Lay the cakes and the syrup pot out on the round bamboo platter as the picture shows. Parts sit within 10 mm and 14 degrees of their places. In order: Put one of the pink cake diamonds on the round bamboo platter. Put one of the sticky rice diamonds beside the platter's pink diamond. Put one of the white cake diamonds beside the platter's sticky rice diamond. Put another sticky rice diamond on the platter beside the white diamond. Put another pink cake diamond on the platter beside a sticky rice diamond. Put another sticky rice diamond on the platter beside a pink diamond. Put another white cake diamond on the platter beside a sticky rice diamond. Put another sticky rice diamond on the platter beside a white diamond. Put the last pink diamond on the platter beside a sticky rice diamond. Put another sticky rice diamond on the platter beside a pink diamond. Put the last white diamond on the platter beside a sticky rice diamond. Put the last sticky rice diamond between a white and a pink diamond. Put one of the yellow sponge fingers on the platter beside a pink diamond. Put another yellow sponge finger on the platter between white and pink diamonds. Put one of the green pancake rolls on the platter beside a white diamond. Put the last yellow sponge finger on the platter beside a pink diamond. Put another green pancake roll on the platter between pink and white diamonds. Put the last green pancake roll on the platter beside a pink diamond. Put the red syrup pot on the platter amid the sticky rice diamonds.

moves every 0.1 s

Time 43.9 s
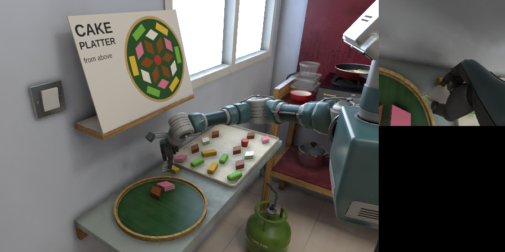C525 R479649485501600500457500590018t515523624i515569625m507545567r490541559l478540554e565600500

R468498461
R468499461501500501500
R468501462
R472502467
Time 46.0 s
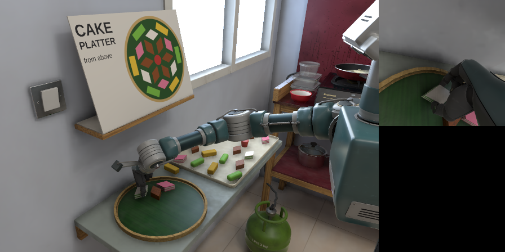C525 R457660456500600500456500590018t515523624i515569625m507545567r490541559l478540554e543604474

R500503499
R500501499
hold
hold
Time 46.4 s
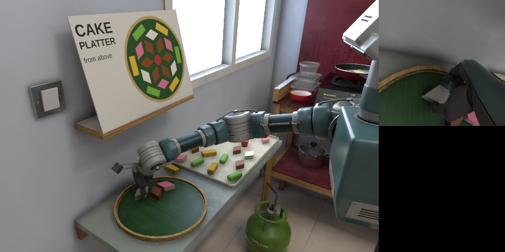C525 R457661456500600500456500590018t515523624i515569625m507545567r490541559l478540554e543605473

hold
Rt500503500i500497500
Rt499500500i500499500
Rt500499500i500501500
Rt500498500i500502500
Rt500498500i500502500
Rt500497500i500503500
Rt500498500i500503500m500500502r500500502l500500501
Ri500503500m500499505r500499503l500499503
Rm500499505r500498503l500499504
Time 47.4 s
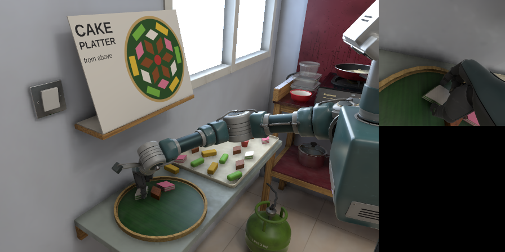C525 R457661456500600500456500590025t515519624i515574626m507544569r490541561l478540555e543605473

Rm500499504r500499503l501499503
Rm500500503
Rr500500502l500500502
hold
Rr500501502l500500501
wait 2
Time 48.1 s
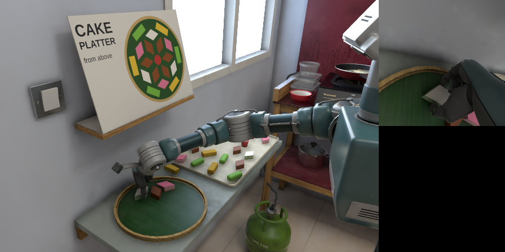C525 R457661456500600500456500590025t515519624i515575626m507544574r490540566l478539560e543605473

R501499498
hold
R501498498
R501497498
R501494499
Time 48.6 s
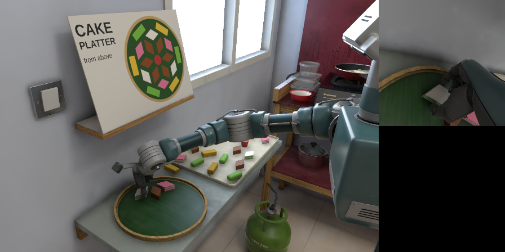C525 R458660456500600500456500590025t515519624i515575626m507544574r490540566l479539560e543604473

R501490500
R502485499
R504483500
R508485502
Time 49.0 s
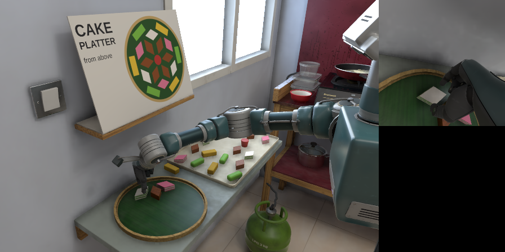C525 R458655456500600500456500590025t515519624i515575626m507544574r490540566l479539560e543602475

R514488505
R521490509500500501500
R528492513
R535494517499500501500e527505530
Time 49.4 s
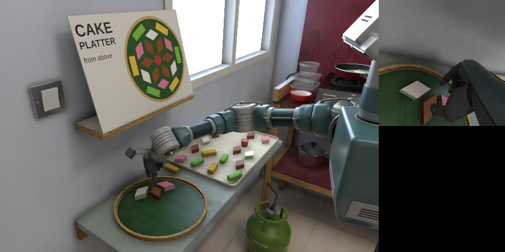C525 R468650461498600500456499590025t515519624i515575626m507544574r490540566l479539560e549601484

R539497519499500502500
R542499522499500502500
R545499522499500502500
R547499521498500502500
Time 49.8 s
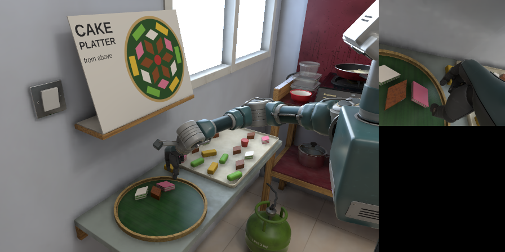C525 R487650472494600498456499590025t515519624i515575626m507544574r490540566l479539560e565602499

R548499521498500503500
R548499521498500503500
R548500521499501503500
R546500522499501503500
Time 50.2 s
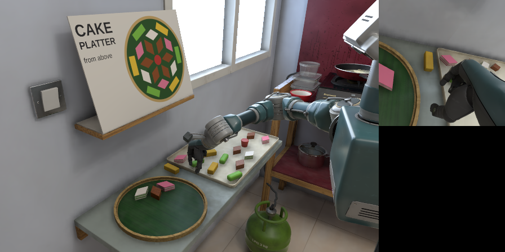C525 R504650480490599496457499590025t515519624i515575626m507544574r490540566l479539560e587600511

R546500523498500503500
R547499522498500503500
R548497522499500503500
R548497522499500503500
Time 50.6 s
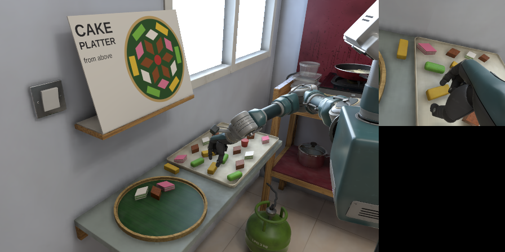C525 R527649492484598493457499590025t515519624i515575626m507544574r490540566l479539560e612594517

R547497522499500502500
R544498521499500502500
R540499520
R535501518499500501500
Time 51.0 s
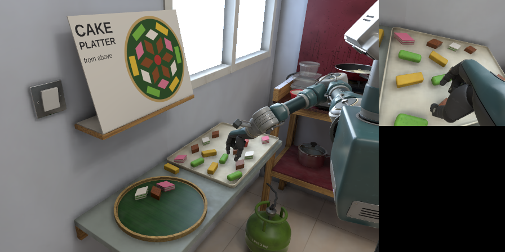C525 R545649502481598492457499590025t515519624i515575626m507544574r490540566l479539560e637582515

R529503514
R523505510
R515507506
R507507503
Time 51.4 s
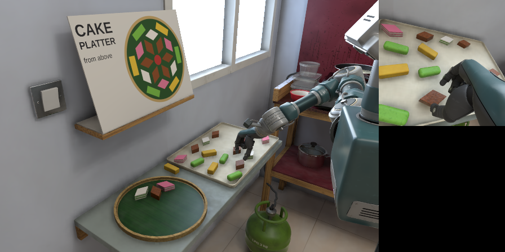C525 R553651506481598491457499590025t515519624i515575626m507544574r490540566l479539560e648575511

R502506501
hold
hold
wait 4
R499500499
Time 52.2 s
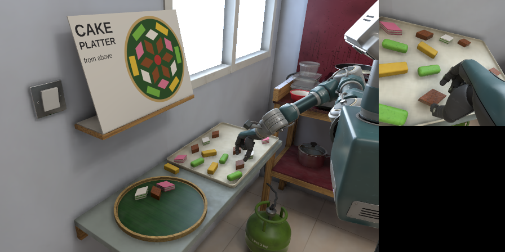C525 R553652507481598491457500590025t515519624i515575626m507544574r490540566l479539560e648575511

hold
hold
hold
R500500499t500498500i500503500
R500502499t500496500i500504500
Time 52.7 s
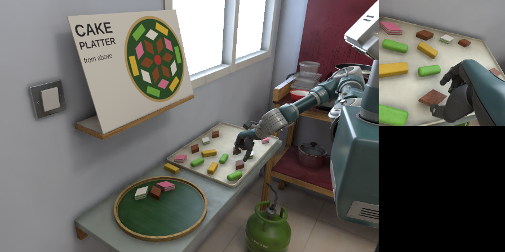C525 R553653507481598491457500590026t515518624i515575626m507544574r490540566l479539560e647575511

R499506499t500497500i500503500
R499509499
R500511498
R500511498
